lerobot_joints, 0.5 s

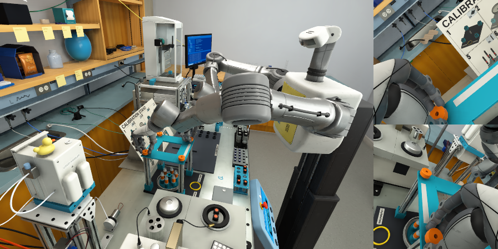R joints 89 52 -93 128 53 -46 62, 543 11 234, -3 3 -100, 63 78 1, 18, tips 16 35 133, 27 67 135, 6 71 135, -11 45 62. L joints 102 53 -114 104 59 -36 77, 732 132 234, 0 0 -100, -96 29 0, 17, tips 16 -34 134, 25 -66 134, 7 -68 135, -11 -46 60. Torso joints 856. Base. Camera 528 829 731, 4 -89 -46, -100 -6 3
{"right_j1.pos": 89.3, "right_j2.pos": 51.8, "right_j3.pos": -92.6, "right_j4.pos": 128.4, "right_j5.pos": 53.0, "right_j6.pos": -45.7, "right_j7.pos": 62.3, "right_grip.pos": 18, "right_thumb_x.pos": 16.0, "right_thumb_y.pos": 34.6, "right_thumb_z.pos": 133.2, "right_index_x.pos": 26.5, "right_index_y.pos": 67.0, "right_index_z.pos": 135.4, "right_middle_x.pos": 6.4, "right_middle_y.pos": 71.1, "right_middle_z.pos": 134.9, "right_ring_x.pos": -10.6, "right_ring_y.pos": 44.7, "right_ring_z.pos": 61.6, "left_j1.pos": 101.7, "left_j2.pos": 53.3, "left_j3.pos": -113.9, "left_j4.pos": 103.9, "left_j5.pos": 59.1, "left_j6.pos": -36.2, "left_j7.pos": 76.6, "left_grip.pos": 17, "left_thumb_x.pos": 15.8, "left_thumb_y.pos": -33.6, "left_thumb_z.pos": 133.5, "left_index_x.pos": 24.8, "left_index_y.pos": -65.9, "left_index_z.pos": 134.3, "left_middle_x.pos": 7.0, "left_middle_y.pos": -68.3, "left_middle_z.pos": 134.9, "left_ring_x.pos": -10.6, "left_ring_y.pos": -46.0, "left_ring_z.pos": 60.1, "t1.pos": 856.2, "forward.pos": 0.0, "left.pos": 0.0, "turn_left.pos": 0.0}

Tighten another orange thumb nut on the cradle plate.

{"right_j1.pos": 88.0, "right_j2.pos": 37.3, "right_j3.pos": -88.1, "right_j4.pos": 130.9, "right_j5.pos": 49.1, "right_j6.pos": -94.0, "right_j7.pos": 122.3, "right_grip.pos": 4, "right_thumb_x.pos": 16.0, "right_thumb_y.pos": 43.3, "right_thumb_z.pos": 131.3, "right_index_x.pos": 24.7, "right_index_y.pos": 59.3, "right_index_z.pos": 133.0, "right_middle_x.pos": 6.2, "right_middle_y.pos": 64.9, "right_middle_z.pos": 133.1, "right_ring_x.pos": -11.6, "right_ring_y.pos": 47.0, "right_ring_z.pos": 60.1, "left_j1.pos": 101.6, "left_j2.pos": 53.4, "left_j3.pos": -114.0, "left_j4.pos": 103.8, "left_j5.pos": 59.0, "left_j6.pos": -36.1, "left_j7.pos": 76.4, "left_grip.pos": 2, "left_thumb_x.pos": 16.8, "left_thumb_y.pos": -67.6, "left_thumb_z.pos": 119.5, "left_index_x.pos": 22.4, "left_index_y.pos": -50.5, "left_index_z.pos": 128.4, "left_middle_x.pos": 6.0, "left_middle_y.pos": -50.3, "left_middle_z.pos": 126.9, "left_ring_x.pos": -10.6, "left_ring_y.pos": -46.1, "left_ring_z.pos": 60.0, "t1.pos": 857.2, "forward.pos": -0.1, "left.pos": -0.1, "turn_left.pos": 0.0}
